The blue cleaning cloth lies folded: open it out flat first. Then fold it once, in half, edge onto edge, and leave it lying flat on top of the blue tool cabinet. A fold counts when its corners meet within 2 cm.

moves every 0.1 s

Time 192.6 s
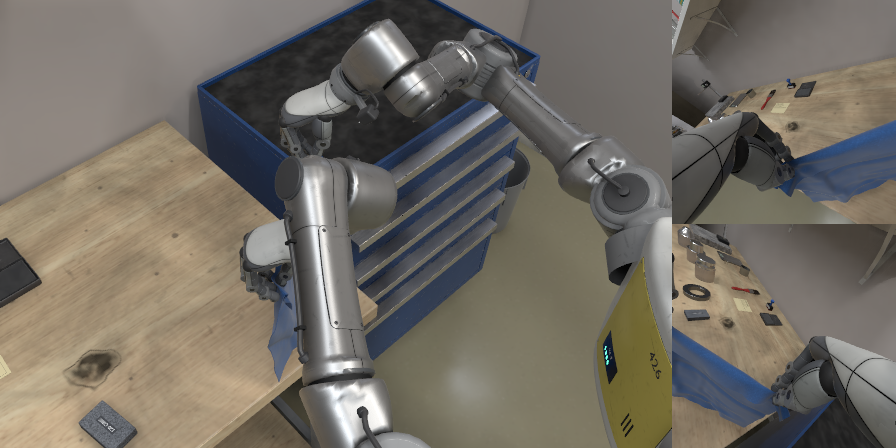C549 R489697453499600496402500518000t517542636i526553635m507554637r489551632e567691508 L479703397500600505600500503000t518455634i525441635m506442636r489447631e514670309

Rt502517495 Lt501490496
Rt502517495 Lt501490496
Rt502517495 Lt501490496
Rt502517494 Lt501490497
Rt502516494 Lt501490497
Rt502516494 Lt501490497
Rt502517495 Lt501490496
Rt502517495 Lt501490496
Rt502517495 Lt501490496
Rt502516494 Lt501490496
Rt502516494 Lt501490497
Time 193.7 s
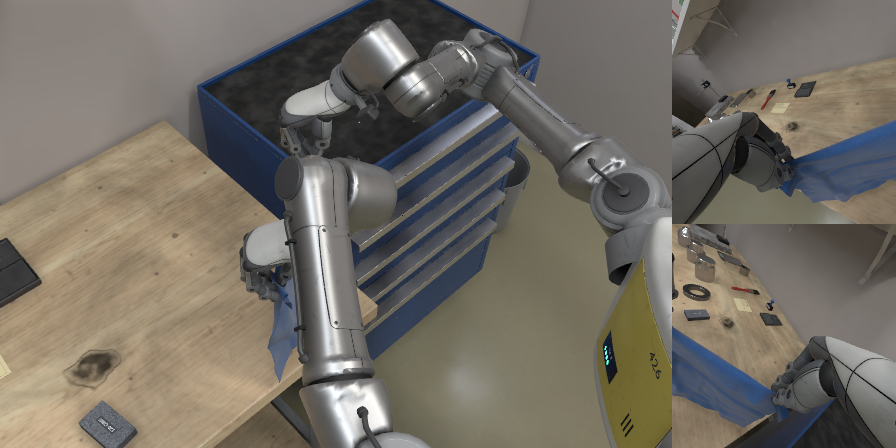C549 R489697453499600496402500518000t517542636i526553635m507554637r489551632e567691508 L479703397500600505600500503000t518455634i525441635m506442635r489447631e514670309

Rt502516494 Lt501490497
Rt502517495 Lt501490497
Rt502517495 Lt501490496
Rt502517495 Lt501490496
Rt502517494 Lt501490496
Rt502516494 Lt501490496
Rt502516494 Lt501490496
Rt502517495 Lt501490497
Rt502517495 Lt501490497
Rt502517495 Lt501490497
Rt502516494 Lt501490496
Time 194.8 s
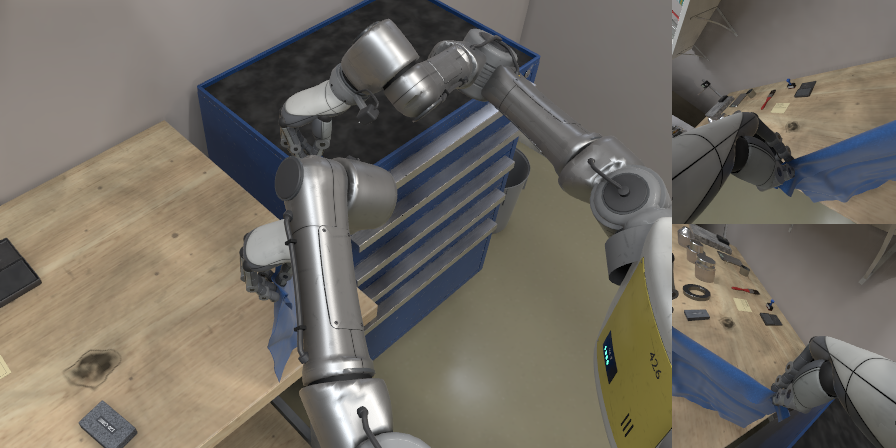C549 R489697453499600496402500518000t517542636i526553635m507554637r489551632e567691508 L479703397500600505600500503000t518455634i525441635m506442636r489447631e514670309

Rt502516494 Lt501490496
Rt502516494 Lt501490496
Rt502517495 Lt501490496
Rt502517495i497493497 Lt501490497
Rt502517495 Lt501490497
Rt502517494 Lt501490497
Rt502517494 Lt501490496
Rt502517494 Lt501490496
Rt502517495 Lt501490496
Rt502517495 Lt501490496
Rt502517494 Lt501490496
Rt502517494 Lt501490497
Rt502517494 Lt501490497
Rt502517495 Lt501490497
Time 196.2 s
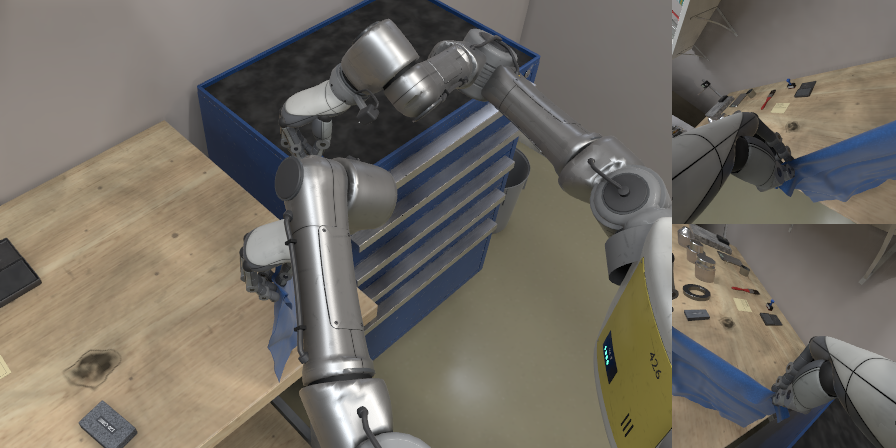C549 R489697453499600496402500518000t517541635i525552635m507553636r489551632e567691508 L479703397500600505600500503000t518455634i525441635m506442636r489447631e514670309

Rt502517494 Lt501490496
Rt502517494 Lt501490496
Rt502517494 Lt501490496
Rt502517494 Lt501490496
Rt502517494 Lt501490496
Rt502517494 Lt501490497
Rt502517494 Lt501490497
Rt502517495 Lt501490497
Rt502517495 Lt501490496
Rt502517494 Lt501490496
Rt502517494 Lt501490496
Rt502517494 Lt501490496
Rt502517494 Lt501490497
Rt502517494 Lt501490497
Rt502517494 Lt501490497
Rt502517494 Lt501490496
Rt502517494 Lt501490496
Rt502517494 Lt501490496
Rt502517494 Lt501490496
Rt502517494 Lt501490496
R501499499t502517494 Lt501490497
R497501499t502517495 L498501499t501490497
R493503500t502517495 L493503500t501490497
R488505501t502517494 L488506501t501490496
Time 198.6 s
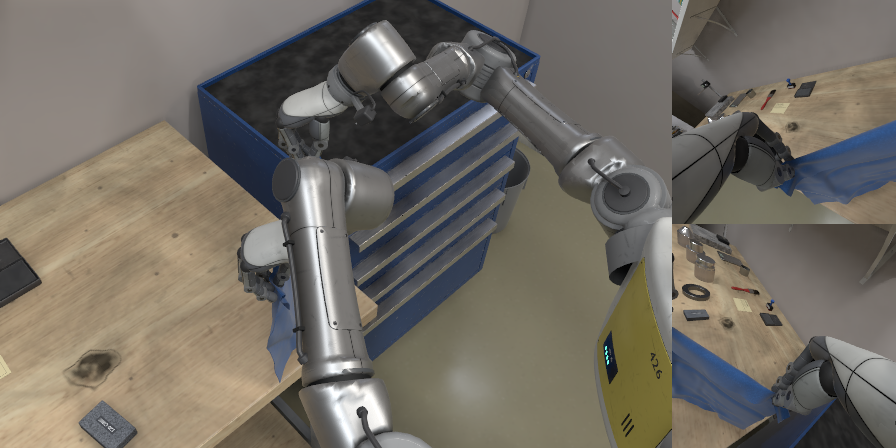C549 R487698453499600496402500518000t517541636i525552635m507553636r489551632e567691507 L478704397500600505600500503000t518455634i525441635m506442636r489447631e513671310

R485507502t502517494 L485507501t501490496
R484508502t502517494 L484508501t501490496
R484509502t502517494 L484509501t501490496
R483511502t502517494 L484511502500500502500t501490496
R482513502t502517494 L483513502500501502500t501490497
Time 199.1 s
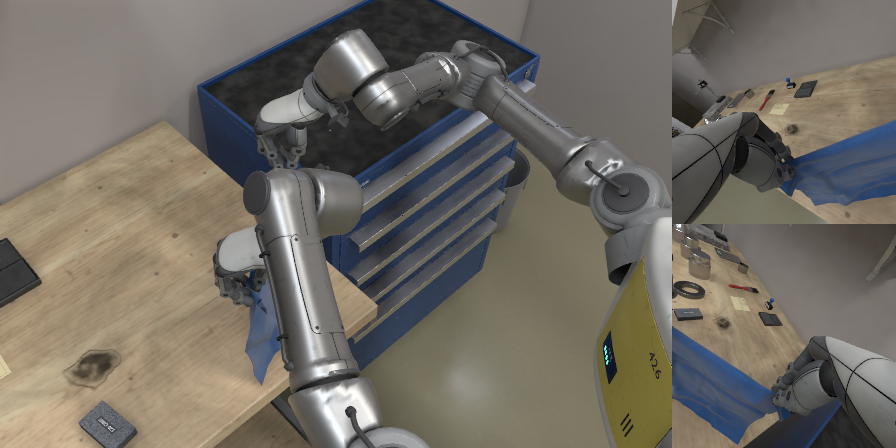C549 R478703455500600496402500518000t517541635i525552635m507553636r489551632e562695505 L469709399500600505600500503000t518455634i525441635m506442635r489447631e513673312

R480514502t502517495 L482514502501501502500t501490497
R479515502t502517495 L481514502501501503500t501490497
R478515502t502517494 L480515502501501503500t501490496
R477516503501500501500t502517494 L479516503500501503500t501490496
R476518504t502517494 L478518503500501504500t501490496
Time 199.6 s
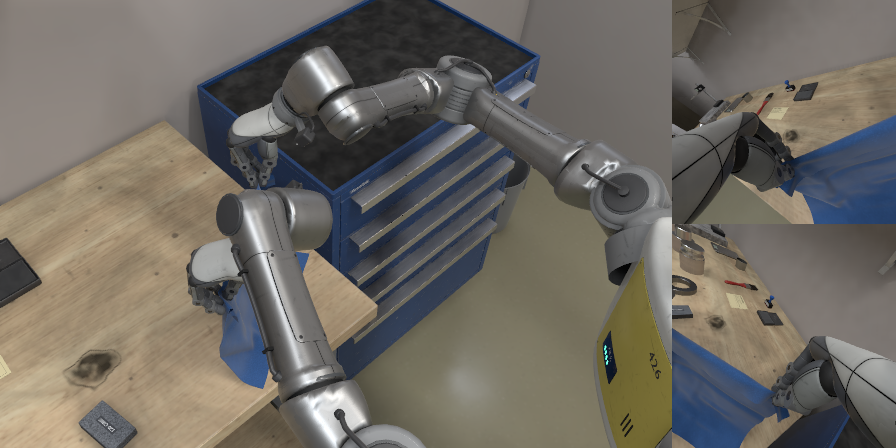C549 R466712457500600496402500518000t517541635i525552635m507553636r489551632e557700501 L458718401496600505600504500000t518455634i525441635m506442636r489447631e513678315

R475520504502500501500t502517494 L476519503501501504500t501490496
R474520503502501502500t502517494 L476520503502501504500t501490497
R473520502502501502500t502517494 L476521503501501505500t501490497e500519511
R473521503502500502500t502517495 L475521502501501506500t501490497
R473521504502500502500t502517495 L475520503501501506500t501490496
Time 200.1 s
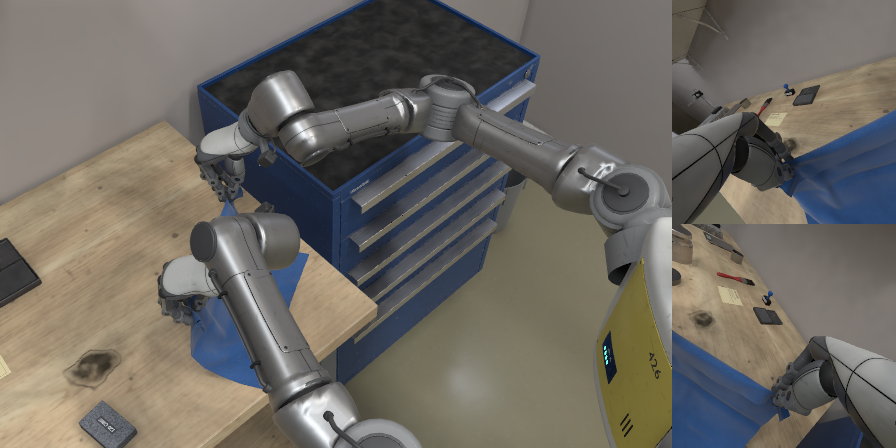C549 R451724459499600499402499518000t517541635i525552635m507553636r489551632e550706495 L443729403489599506599511498000t518455634i525441636m506442636r489447631e512686319

R474520504502500502500t502517494 L476519503502501506500t501490496
R474519503501500503500t502517494 L477518503502501506500t501490496
R474519503501500503500t502517494 L477517503502501507500t501490496
R474519504501500503500t502517494 L477517503501502508500t501490496
R473519504501500504500t502517494 L476517503502502509500t501490497
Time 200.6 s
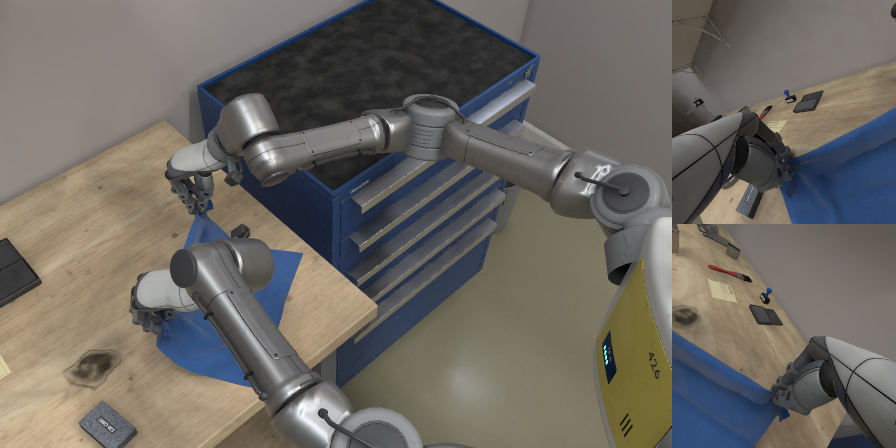C549 R436735462496600501402496518000t517541635i525552635m507553636r489551632e544710487 L430739405479598508598521496000t518455634i525441635m506442635r489447631e513692326

R472520504501500504500t502517494e486508481 L475517503502502509500t501490497
R473519504501500505500t502517495e487506482 L476517503502502510500t501490497
R474518503501500505500t502518495 L477517503502503510500t501490496
R476517503501500504500t502518495 L479515503502503509500t501490496
R478515503501500504500t502517494 L481512502503502508500t501490496
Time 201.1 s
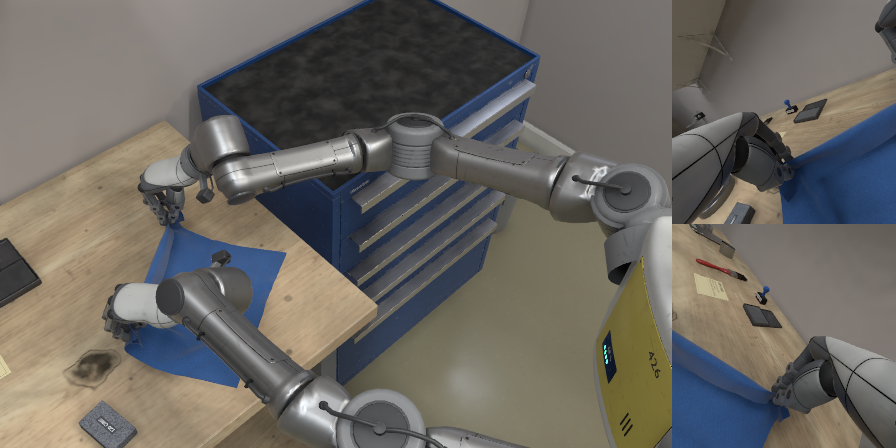C549 R421746464491600502402490517000t517542636i525553635m507553637r489551631e537713478 L415748408465593512593536492000t518455634i525441635m506442636r489447631e516698335

R482512502501501504500t502517494 L484509502503501508500t501490496
R487509501t502517494 L489507501502501507500t501490496
R493504500500500503500t502517494 L496504499t501490497
R498500500500500502500t502517494 Lt501490497
Rt502517494 L504498497500500501500t501490497
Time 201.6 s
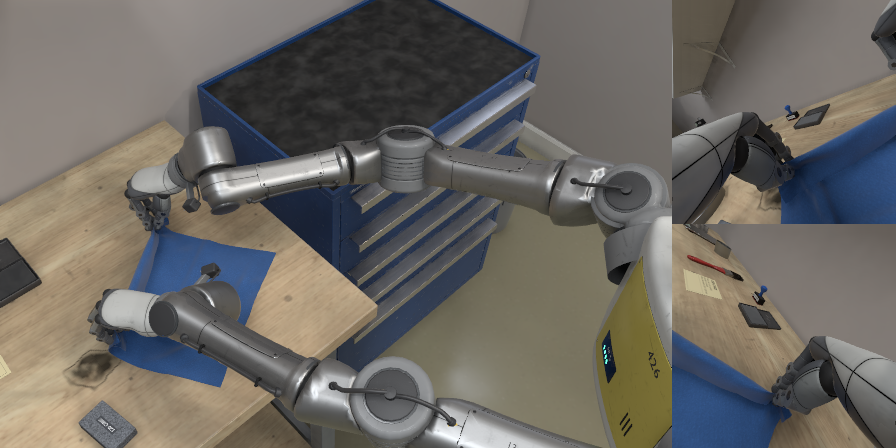C549 R414750465487599502403486518000t517541636i525552635m507553636r489551631e534715472 L408753409458590515590543492000t518455634i525441635m506442636r489447631e521700346

Rt502517494 Lt501490496
Rt502517494 L505498497500500501500t501490496
Rt502517494 Lt501490496
Rt502517494 Lt501490497
Rt502518494 Lt501490497
Rt502518495 Lt501490496
Rt502518495 Lt501490496
Rt502517494 Lt501490496
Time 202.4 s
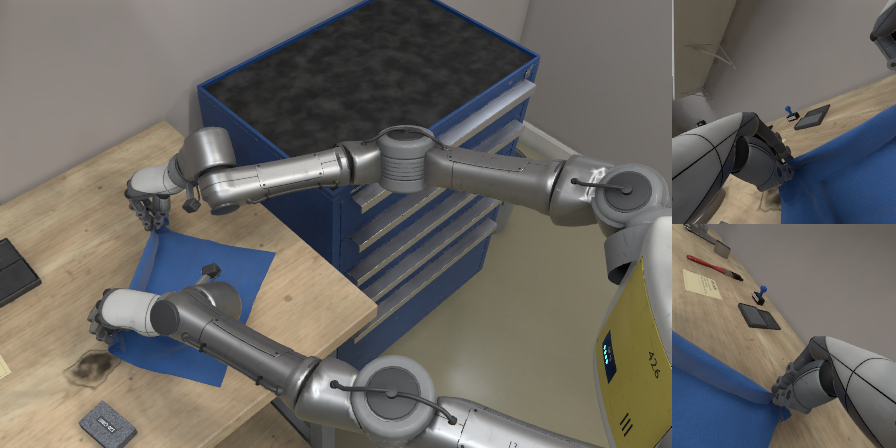C549 R414750465486599502403486518000t517541636i525552635m507553636r489551631e534715472 L408752409457589514589544491000t518455634i525441635m506442636r489447631e521700347

Rt502517494 Lt501490497
Rt502517494 Lt501490497
Rt502517494 Lt501490496
Rt502517494 Lt501490496
Rt502517494 Lt501490496
Rt502517494 Lt501490497
Rt502517494 Lt501490497
Rt502518494 Lt501490496
Rt502518495 Lt501490496
Rt502518495 Lt501490496
Rt502517494 Lt501490497
Rt502517494 Lt501490497
Rt502517494 Lt501490496
Rt502517494 Lt501490496
Rt502517494 Lt501490496
Rt502517494 Lt501490497
Rt502517494 Lt501490497
Rt502517494 Lt501490496
Rt502518494 Lt501490496
Rt502518495 Lt501490496
Rt502518495 Lt501490497
Rt502517494 Lt501490497
Rt502517494 Lt501490496
Rt502517494 Lt501490496
Rt502517494 Lt501490496
Rt502517494 Lt501490497
Rt502517494 Lt501490497
Rt502517494 Lt501490496
Rt502517494 Lt501490496
Rt502518494 Lt501490496
Rt502518494 Lt501490497
Rt502518494 Lt501490497
Rt502518494 Lt501490496
Rt502518494 Lt501490496
Rt502518494 Lt501490496
Rt502518494 Lt501490497
Rt502518494 Lt501490497
Rt502518494 Lt501490496
Rt502518494 Lt501490496
Rt502518494 Lt501490496
Rt502518494 Lt501490497
Rt502518494 Lt501490497
Rt502518494 Lt501490496
Rt502518494 Lt501490496
Rt502518494 Lt501490496
Rt502518494 Lt501490497
Rt502518494 Lt501490497
Rt502518494 Lt501490496
Rt502518494 Lt501490496
Rt502518494 Lt501490496
Rt502518494 Lt501490497
Rt502518494 Lt501490497
Rt502518494 Lt501490496
Rt502518494 Lt501490496
Rt502518494 Lt501490496
Rt502518494 Lt501490497
Rt502518494 Lt501490497
Rt502518494 Lt501490496
Rt502518494 Lt501490496
R508495497500500499500t502518494 L509495495500501497500t501490496
R517491496500501498500t502518494 L513491494500501493500t501490497
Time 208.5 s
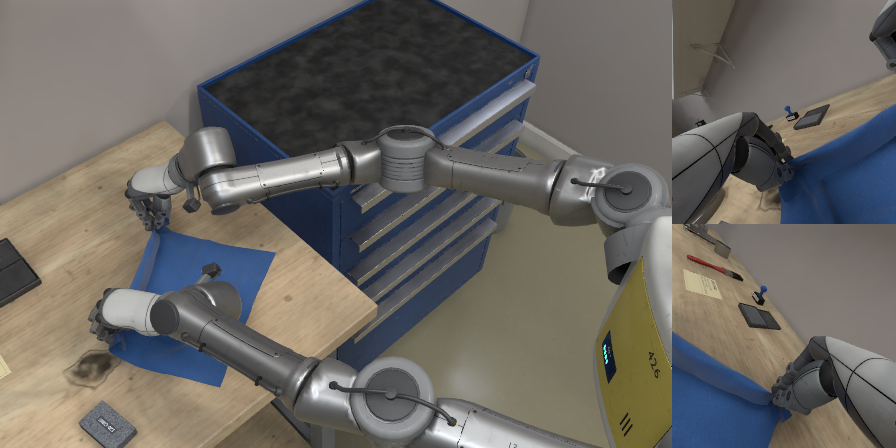C549 R415750465487599502403487518000t517541635i525552635m507553636r489551632e534715473 L409752409459590514590542491000t518455634i525441635m506442636r489447631e520700344

R524487494500501497500t502518494 L517489491499502490500t501490497
R528485493499501496500t502518494 L520488492499502488500t501490496
R529489493499501495500t502518494 L520490492499503488500t501490496
R529494493499501495500t502518494 L520493493498503488500t501490496
R528498493498502495500t502518494e510499512 L520497493497502489500t501490496
